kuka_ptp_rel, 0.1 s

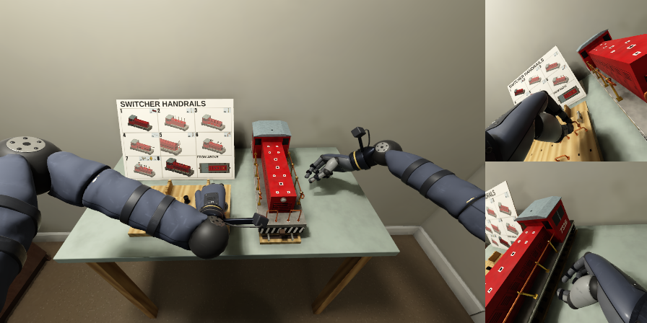R joints 62 51 -67 69 -62 56 -165, 615 -240 887, -30 75 -59, 95 14 -29, 4, tips 15 32 125, 16 60 125, 6 43 74, -10 40 66, -21 39 59. L joints 92 22 -118 125 20 -95 123, 501 54 895, 40 1 -92, -91 -12 -40, 0, tips 15 -39 125, 16 -53 126, 6 -44 67, -10 -41 59, -21 -41 54. Torso joints 655. Base. Camera 134 -2 1375, 76 -2 -65, -2 -100 0

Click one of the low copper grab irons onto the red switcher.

R: PTP_REL {A1 0.00, A2 0.05, A3 0.00, A4 0.08, A5 -0.01, A6 -0.02, A7 0.04}
L: PTP_REL {A1 0.92, A2 -0.06, A3 1.40, A4 -1.14, A5 1.52, A6 0.92, A7 -1.52}
